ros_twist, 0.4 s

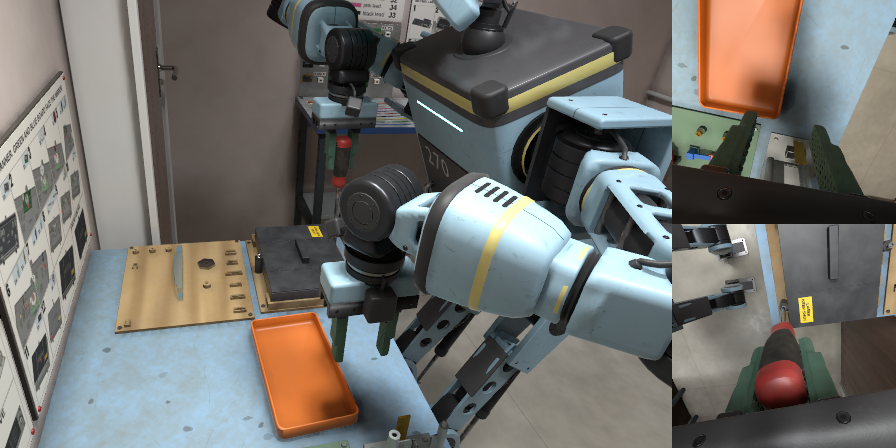R 303 -84 1045, -1 0 -100, 100 7 -1, 29. L 392 321 959, 0 0 -100, -100 2 0, 50. Base. Camera 599 758 1399, -30 -82 -48, -95 29 9

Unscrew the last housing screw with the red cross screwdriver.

right_twist: {linear: {x: 0.001, y: 0.004, z: 0.000}, angular: {x: -0.01, y: -0.03, z: 2.24}}
right_gripper: {position: 0.000}
left_twist: {linear: {x: 0.000, y: 0.000, z: 0.000}, angular: {x: 0.00, y: 0.00, z: 0.00}}
left_gripper: {position: 0.050}
cmd_vel: {linear: {x: 0.000, y: 0.000}, angular: {z: 0.000}}
